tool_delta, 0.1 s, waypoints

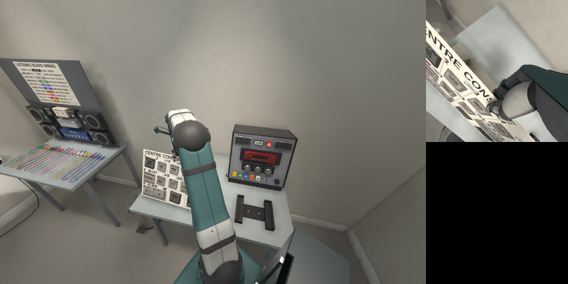R -211 540 589, -10 80 -60, 14 60 78, 0, tips 16 40 124, 21 53 124, 8 53 125. Base. Head -50 36. Camera 808, 0 58 81, 100 0 0

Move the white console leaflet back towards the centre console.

R500514506500500500500t503529485i499484492m497485491 B500500500 E499500
